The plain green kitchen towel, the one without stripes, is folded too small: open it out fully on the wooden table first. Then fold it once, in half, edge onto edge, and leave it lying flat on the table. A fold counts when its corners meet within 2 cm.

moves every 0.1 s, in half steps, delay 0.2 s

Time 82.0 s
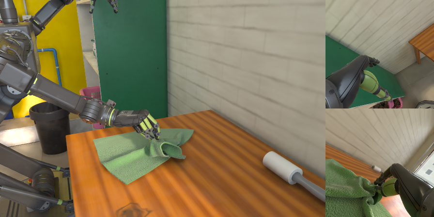C522 R493608440562578490577437487001t514534626i524548625m507553627r490542557l478541552e387541427 L434511579500600500407500463096t515512623i521394624m504394625r487393622l472396602e373489632

R496500501500500503500
hold
R499496501
hold
hold
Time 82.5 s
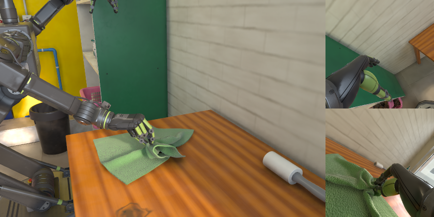C522 R489611439558581492580442488001t514534626i524548625m507553627r490542557l478541552e385540426 L434511579500600500407500463096t515512623i521394624m504394625r487393622l472396602e373489632

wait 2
Rt501508497i500501500m499499498r500500502l501500501
Rt501497499i501512502m499509499l501499504
Rt501490498i500518500m499515499r500500505l501498506
Rt501489499i501521500m500516499r500499503
Ri499515498r500499502l500499504
Ri499507499m500504500r500500502
Rt500499500r500500502
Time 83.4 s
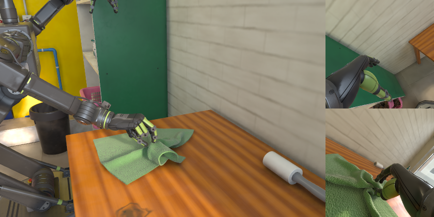C522 R489610439558581492580442488023t515527624i524563626m506566625r490542562l479539558e384540426 L434511579500600500407500463096t515512623i521394624m504394625r487393622l472396602e373489632

hold
Rr500500502
hold
Rr500499501
Rr500499501
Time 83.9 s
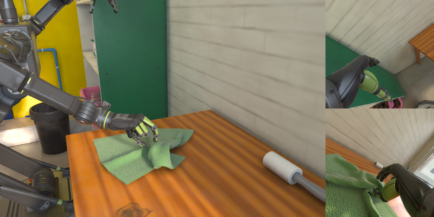C522 R489610439558581492580442488032t515523624i523570625m506570625r490541564l479539560e384540426 L434511579500600500407500463096t515512623i521394624m504394625r487393622l472396602e373489632

hold
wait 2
R499460501
R503428500i500501500
R509428495501504510500m500501500
R516448493505508520500t500498500i500502500m500502500
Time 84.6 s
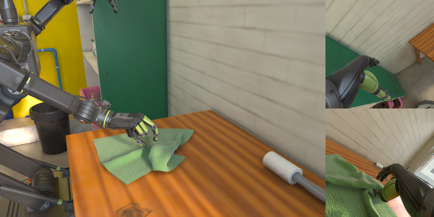C522 R490608439558581492580442488032t515523624i523570625m506570625r490540566l479539560e383540426 L434511579500600500407500463096t515512623i521394624m504394625r487393622l472396602e373489632

R524464494508510526500
R528476492508512528500t500498500i500502500m500502500
R531482492508514531500
R531482489509514533500t500498500i500502500m500502500
R531482489509512533500
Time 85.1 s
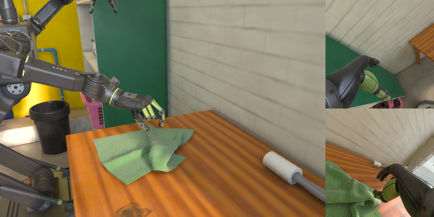C522 R494595437542591492588458479036t515522624i523572625m506572625r490540566l479539560e384536426 L434511579500600500407500463096t515512623i521394624m504394625r487393622l472396602e373489632

R530480491509512533500t500497500i500502500m500502500
R530480491509514533500
R530480491508514531500
R520486495505508523500
R507492499
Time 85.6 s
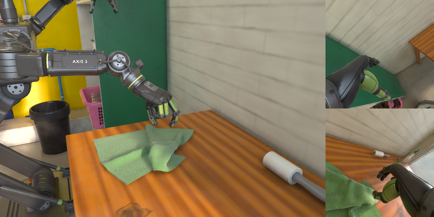C522 R502591434511599498593489464041t515519624i523575625m506575625r490540566l479539560e398543432 L434511579500600500407500463096t515512623i521394624m504394625r487393622l472396602e373489632

R499496499500502503500
hold
hold
R499496501499500499500
R500498503499498499500t500501500m500499500
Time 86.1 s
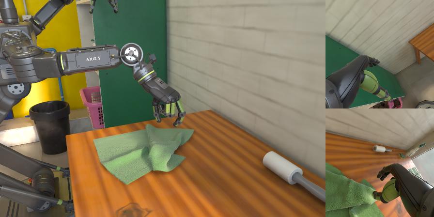C522 R505590433499600501592501460042t515518624i523575625m506575625r490540566l479539560e406546437 L434511579500600500407500463096t515512623i521394624m504394625r487393622l472396602e373489632

R503506500499488499500i500499500
R507518499500474500500t500502500i500498500m500498500
R511524500500466500500t501504500m500498499r500500499l500500499
R514524500500466500500t500502500i500498500m500499500r499500500l500501500
R513522499500466500500t500503500m500498500l500500499
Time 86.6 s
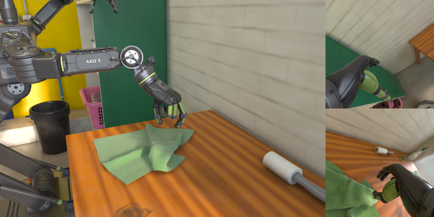C522 R506592433500600500595500470040t515519624i523574625m506574625r490540566l479539560e406546437 L434511579500600500407500463096t515512623i521394624m504394625r487393622l472396602e373489632

R511524500500466497500t500501500i500499500r500500501l500500501
R511524500500466497500t500503500i500499500r501500500l500499500
R513524499499464499500t500501500i500498500m500499500
R513524496497464500500t500503500m500498500r500500499l500500499
R514522498499466499500t500500501r499500500l501500500
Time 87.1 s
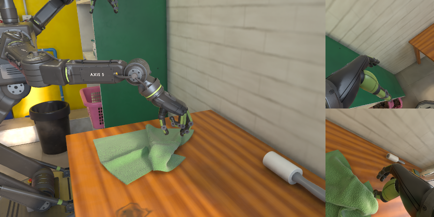C522 R510600432500600500600500502034t515523624i523572625m506571625r490540566l479539560e412550442 L434511579500600500407500463096t515512623i521394624m504394625r487393622l472396602e373489632

R510518499500472500500t500503500i500499500
R501510504500484500500t500499500
Re522490529
R493498498497498500500
R493496501
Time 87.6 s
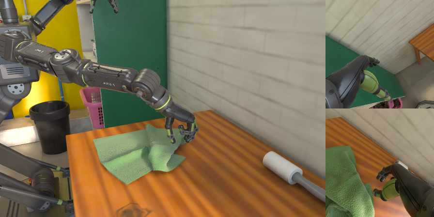C522 R514606432500600501596500528030t515525624i523570625m506570625r490540566l479539559e426550458 L435511579500600500407500463096t515512623i521394624m504394625r487393622l472396602e373489632

hold
hold
hold
R500502500499514499500t500504500i500497500m500497500e473522465
R503510503500524497500t500506500i500495500m500494500
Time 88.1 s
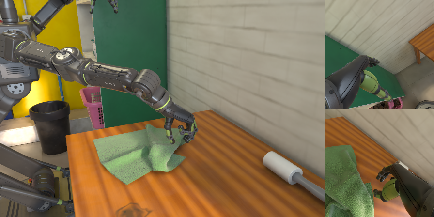C522 R514606432500600500596500529031t515524624i523570625m506570625r490540566l479539559e427549459 L434511579500600500407500463096t515512623i521394624m504394625r487393622l472396602e373489632

R501516504502528496500t500511500i500489500m500489500
R507514504500532494500t501508498i500497499m500496499r500500499l500501499
R507516504500534494500t500504500i500496500m500496500r501500500l500501500
R507516504500534494500t500505499i500497500m500497499
R507516504500534494500t500503500i500497500
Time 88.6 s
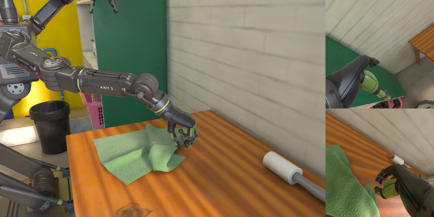C522 R516610432503600499600497505013t515534624i523562625m506561625r490540565l479539559e419555450 L434511579500600500407500463096t515512623i521394624m504394625r487393622l472396602e373489632

R507516504502534496500t500501500i500499500m500500499r499500500
R503518503502526496500t500496501i500502500m500503501r499500500l500499500
R497522506500514497500t500495501i500503500m500504501
R493526504
R490526504
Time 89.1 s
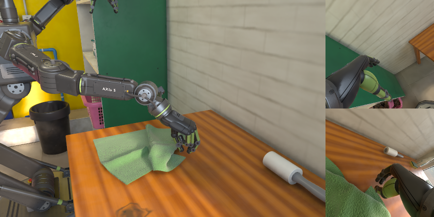C522 R518616433507600499597493478011t515534624i523560625m506560625r490540566l479539559e417557449 L434511579500600500407500463096t515512623i521394624m504394625r487393622l472396602e373489632

R490522504
R494512503
R507504504499500493500
R522500506495502483500
R534500509493504479500
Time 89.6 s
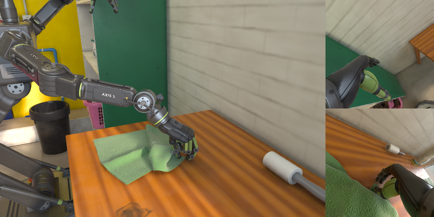C522 R518621433508600498597492477015t515532624i523562625m506562625r490540566l479539559e416559449 L434511579500600500407500463096t515512623i521394624m504394625r487393622l472396602e373489632

R538500511494502476500
R539500509492502474500e515510522
R541500511494504473500
R539500509494504473500
R538500511492502474500
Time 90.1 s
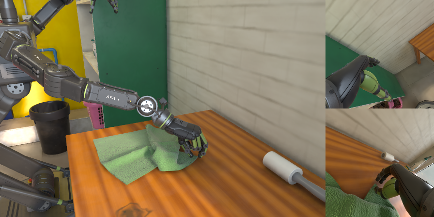C522 R528621435528596492592471475015t515532624i523562625m506562625r490540566l479539559e419562452 L434511579500600500407500463096t515512623i521394624m504394625r487393622l472396602e373489632

R534498509493502479500t501498500
R527500511496502482500
R517514512498502486500t501497500
R515506507496502487500e532506566
R511494503496500490500t500493502e527498552
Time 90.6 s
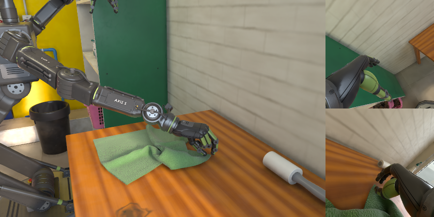C522 R538621437546588487584452475013t515534623i523562625m506562625r490540566l479539559e424567462 L434511579500600500407500463096t515512623i521394624m504394625r487393622l472396602e373489632

R508490500496500493500t501490503e513500529
Rt501492502e504504510
Rt501493502
hold
Rt500493502
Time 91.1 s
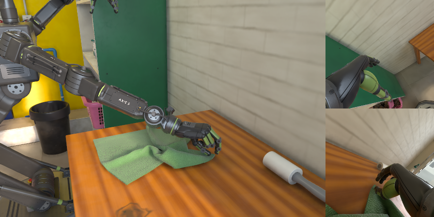C522 R541620437551585485581447476014t515533624i523562625m506562625r490540566l479539559e429567471 L435511579500600500407500463096t515512623i521394624m504394625r487393622l472396602e373489632

hold
hold
Rt500493502
Rt500492502
Rt499492502e504502513
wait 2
R489506505501502504500t499491501e481500460
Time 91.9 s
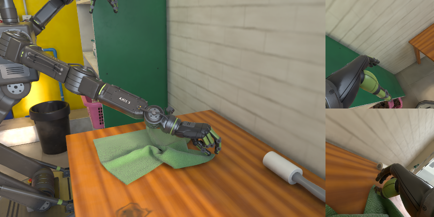C522 R541620437551585485581447476014t515533625i523562625m506562625r490540566l479539559e429567472 L434511579500600500407500463096t515512623i521394624m504394625r487393622l472396602e373489632

R487482507501500501500e464490421
R490456504497500497500t500486502
R493436501t500481504
R489444503t501491501
R480462528500494506500t501504499
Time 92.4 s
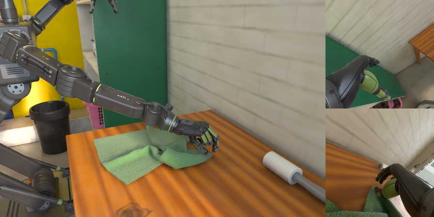C522 R539616438551585485581447476020t514527625i523562625m506562625r490540566l479539559e425565462 L435511579500600500407500463096t515512623i521394624m504394625r487393622l472396602e373489632

R472460549501488513500t500507499i500501500m500501500
R467470567502484520500t500507499
R466482577502480526500t500503499m500501500
R467486581502478528500t500501500
R467486584502478528500i500501500m500501500
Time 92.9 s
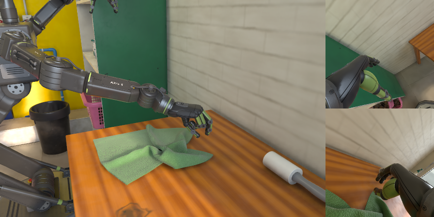C522 R533608449542590490589457483019t515530624i523563625m506563625r490540566l479539559e418555449 L434511579500600500407500463096t515512623i521394624m504394625r487393622l472396602e373489632

R468484586502478528500t500499500
R470484584504478527500i500501500m500501500
R470484584504478527500
R470486581504478527500
R477488557501484518500
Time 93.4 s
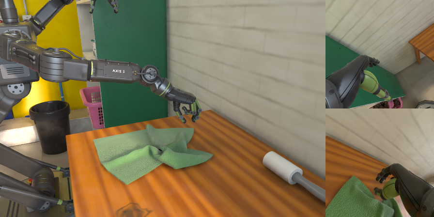C522 R524605472518598498598482502020t515529624i523564625m506564625r490540566l479539559e419549449 L434511579500600500407500463096t515512623i521394624m504394625r487393622l472396602e373489632

R488492525500494508500
hold
hold
hold
hold
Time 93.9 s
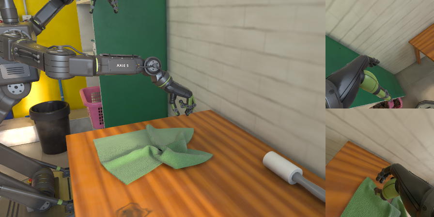C522 R520604482507600501599493511020t515529624i523564625m506564625r490540566l479539559e422548452 L434511579500600500407500463096t515512623i521394624m504394625r487393622l472396602e373489632

R511528514500484506500t500502500i500498500m500498500
R523558525498472510500t500505499i500499500m500498499
R522564523497476508500t500502500i500498500m500498500
R512552513498486504500t501508498i500497499m500496499r500500499l500500499
R503544506499492501500t500498500i500501500m500501500r500500501l501500500
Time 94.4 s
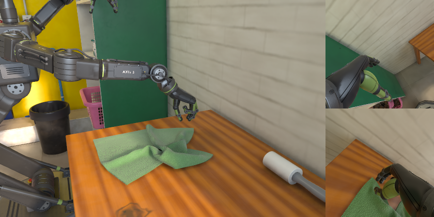C522 R523612485502600501597498524016t515532624i523563625m506563625r490540566l479539559e426551458 L434511579500600500407500463096t515512623i521394624m504394625r487393622l472396602e373489632

R496534504t501506499i500497500m500497499r500501499l500501499
R487518515499490499500t499496501i500503501m500501501r500500501l500500501e501506504
R479504531500480500500t500504499i500498499m500497499r500500499l500500499
R476498539500476500500t500507498i500497499m500496499r500500497l501500497
R475498540500476500500t501506499i500497499m500497499l501501497
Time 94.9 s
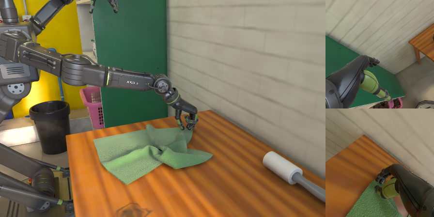C522 R523622488500600500594500533011t515535623i523562625m506561625r490540566l478539559e429556464 L434511579500600500407501463096t515512623i521394624m504394625r487393622l472396602e373489632

R474498539500476500500t500502500r500500497l501501497
R475498538500476500500t500499501i500501501r500500497l500500498
R475496538500474500500t500497501m500501501l500500498
R475498540500474500500t500497501r500501498
R475498540500476500500r500501500
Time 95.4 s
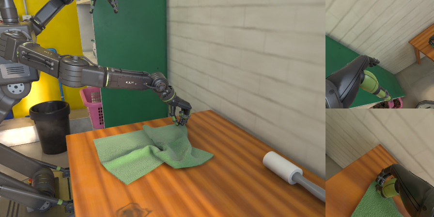C522 R517622499500600500584500554004t515539623i523559624m506557624r490540561l479540555e428557463 L434511579500600500407500463096t515512623i521394624m504394625r487393622l472396602e373489632

R475492538501478501500t500498501r500501501l500500501
R480464519500486500500t500498501r500500502l500500502
R477436499r500500502e492468472
R457436478500502500500t500496501i500502501m500504501r500500502l500500502e473460446
R429456463500504503500t500496500r500500502
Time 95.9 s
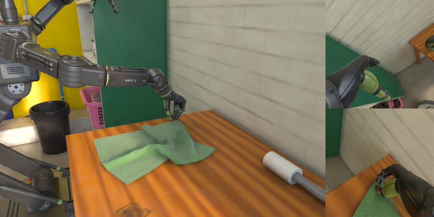C522 R512617507500600500573500569008t515536624i523560625m506558624r490541562l478540556e427557462 L435511579500600500407500463096t515512623i521394624m504394625r487393622l472396602e373489632

R413470456498504504500i500502500r500500502l500500502
R405476452498504504500r500500502
R404478451498504504500r500500502
R405478452498504504500l501500501
R405478452498506504500
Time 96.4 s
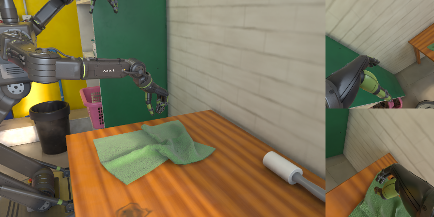C522 R491607496499600498575502566015t515532624i523562625m506562625r490541565l478540558e413548443 L434511579500600500407500463096t515512623i521394624m504394625r487393622l472396602e373489632

R405476452497506503500
R404476451497504503500l500499501
R404478451498504504500
R406478451498504504500e403472471
R406476451498504504500
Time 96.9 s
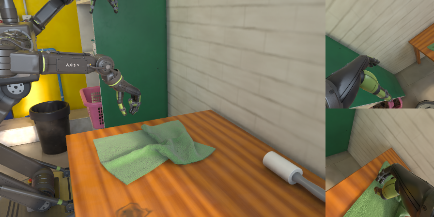C522 R465602482497600496578505563016t515532624i523562625m506562625r490541566l479539559e390539428 L434511579500600500407500463096t515512623i521394624m504394625r487393622l472396602e373489632

R405478452498504504500
R411480455498504504500
R443486472
R476492487499502501500
hold
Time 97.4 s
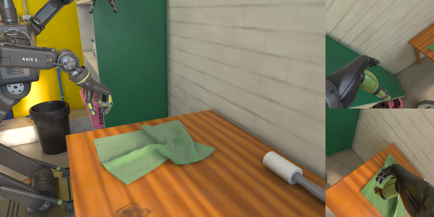C522 R442597470494600495580507560016t515532624i523562625m506562625r490541566l479539560e362531423 L434511579500600500407500463096t515512623i521394624m504394625r487393622l472396602e373489632

hold
hold
R499498501
R499504501
R506534497503500497500
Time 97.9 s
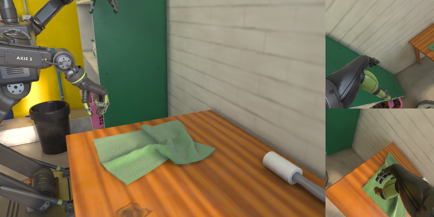C522 R440596469494600495580508559016t515532624i523562625m506562625r490541566l479539560e359530423 L434511579500600500407500463096t515512623i521394624m504394625r487393622l472396602e373489632

R514568492506500492500e516514499
R514580489507500490500e514518498
R513576490506500492500
R509558495503500494500
R503540500
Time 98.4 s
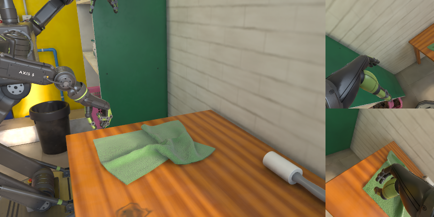C522 R442611467498600499580502559016t515532624i523562625m506562625r490541566l479539560e361532423 L434511579500600500407500463096t515512623i521394624m504394625r487393622l472396602e373489632

R499532501
R496528501
R483516505500502500500
R466504508500504500500
R456500509500504500500
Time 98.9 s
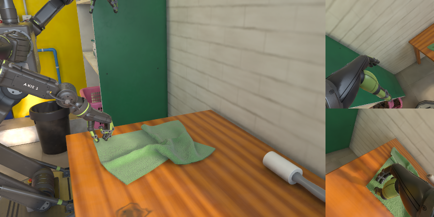C522 R443622466500600500580500559016t515532624i523562625m506562625r490541566l479539560e367534423 L434511579500600500407500463096t515512623i521394624m504394625r487393622l472396602e373489632

R456500509
R454500510500504500500e467494501
R454500510
R456500509499504501500t501499501i501500501
R460496508
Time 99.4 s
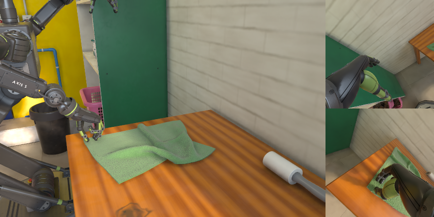C522 R432622468501600500583499556015t515532624i523562625m506562625r490541566l479539560e360531423 L434511579500600500407500463096t515512623i521394624m504394625r487393622l472396602e373489632

R477468502
R499442493501502501500
R525442474501508501500e483478505
R542458454500516503500e496500501
R555470442498520504500t500501499i499500499e511510497
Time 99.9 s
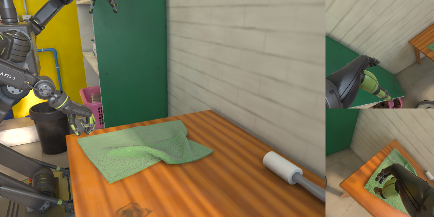C522 R427614467500600500584500554016t515531625i524562626m506562625r490541566l479539560e351526424 L434511579500600500407500463096t515512623i521394624m504394625r487393622l472396602e373489632

R561476434497520503500e521512496
R563476429499520501500e523514495
R563476429499520501500
R563476429497522503500
R563478429498522504500
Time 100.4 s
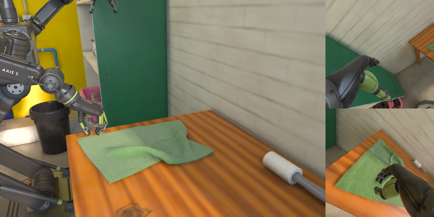C522 R442606450497600500593503538015t516532624i523562625m506562625r490541566l479539560e354527424 L434510579500600500407501463096t515512623i521394624m504394625r487393622l472396602e373489632

R563478429498520504500
R563476429497520503500
R563476429496522501500
R563476429497522503500
R561478431497520503500
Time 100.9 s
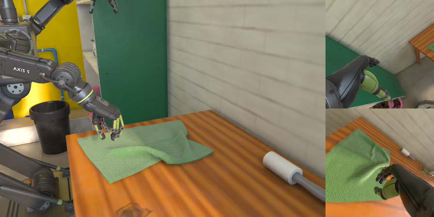C522 R460601430493600500598507519015t516532624i523562625m506562625r490541566l479539560e365531423 L434511579500600500407501463096t515512623i521394624m504394625r487393622l472396602e373489632

R557480435499520501500
R536486457497514500500
R516490482
hold
hold
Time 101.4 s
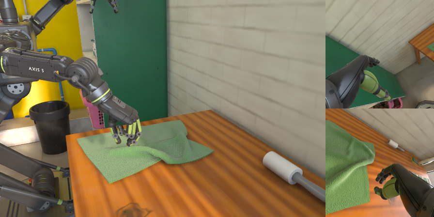C522 R473596414491600500600509503015t516532624i523562625m506562625r490541566l479539560e380535425 L435511579500600500407500463096t515512623i521394624m504394625r487393622l472396602e373489633

R499498501500500500500
hold
R499498501
R496502501
R479530504500500494500
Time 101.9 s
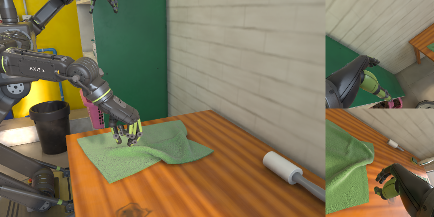C522 R473596414491600500600509503015t516532624i523562625m506562625r490541566l479539560e381535425 L434511579500600500407500463096t515512623i521394624m504394625r487393622l472396602e373489633

R460564505499500490500
R452576505500500489500e461496493
R455574505500500489500e470502495
R470560504e489510497
R486544502e506510500
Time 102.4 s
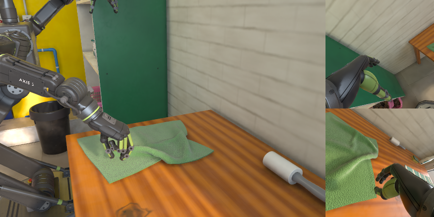C522 R466610414498600500600502503015t515532624i523562625m506562625r490541566l479539560e374534424 L434511579500600500407500463096t515512623i521394624m504394625r487393622l472396602e373489632

R497534503
R494532500500502500500
R483516491501508499500
R465502478500516500500
R451502472499520501500t499499501
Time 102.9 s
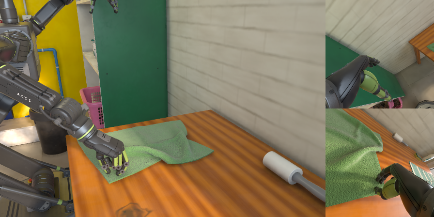C522 R463622414500600500600500501015t516532624i523562625m506562625r490541566l479539560e374536424 L434511579500600500407500463096t515512623i521394624m504394625r487393622l472396602e373489632

R450502471500520500500t499498501
R453500471500520500500
R457496475500518503500i501500501
R476470487500512503500t499497501
R501442501
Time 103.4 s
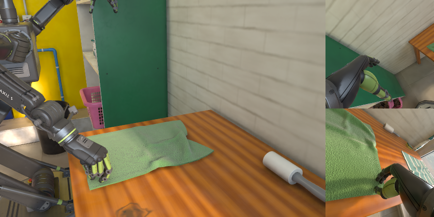C522 R451622406501600500599499484014t516533624i523562625m506562625r490541566l479539560e368530423 L434511579500600500407500463096t515512623i521394624m504394625r487393622l472396602e373489632

R532438519
R554450534t500501500
R573462544500502500500t500501499i499500499
R582468546
R585472546
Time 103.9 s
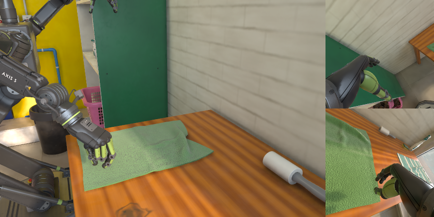C522 R456610408500600500598500480017t515530625i524562626m506562625r490541566l479539560e368524425 L434510579500600500407501463096t515512623i521394624m504394625r487393622l472396602e373489632

R585470546
R584470547
R581470547500502500500
R584468547
R584468547499502499500
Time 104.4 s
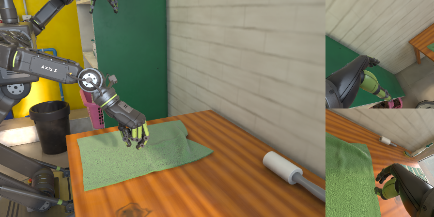C522 R479603421500600500598500479016t515531624i523562625m506562625r490541566l479539560e383531426 L434511579500600500407500463096t515512623i521394624m504394625r487393622l472396602e373489632

R582470546
R582470546e580546546
R582470546
R578470544499502499500
R549480531
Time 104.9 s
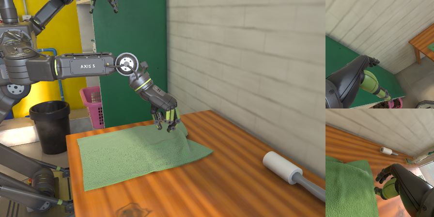C522 R505594434499600500597501477016t515531624i523562625m506562625r490541566l479539560e403546435 L434511579500600500407500463096t515512623i521394624m504394625r487393622l472396602e373489632

R518488513
R501494501
hold
hold
R499498501
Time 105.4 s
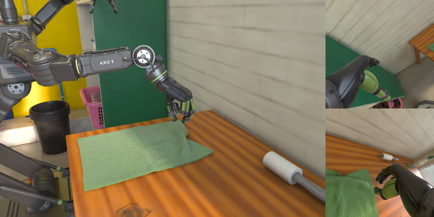C522 R514591439500600500597500476016t515531624i523562625m506562625r490541566l479539560e415549444 L434511579500600500407500463096t515512623i521394624m504394625r487393622l472396602e373489632

R503502506499500499500
R521526519499500493500
R542554535496502487500
R551568542496504484500
R553568544496504484500
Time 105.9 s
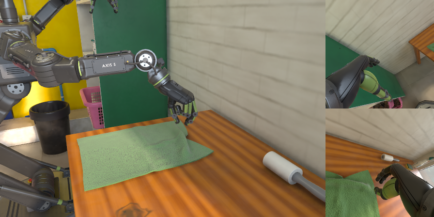C522 R518596442503600499597497476016t515531624i523562625m506562625r490541566l479539560e416551446 L434511579500600500407500463096t515512623i521394624m504394625r487393622l472396602e373489632

R551566539496504484500
R546562536496502484500
R526550525
R505536511499502496500
R496530501
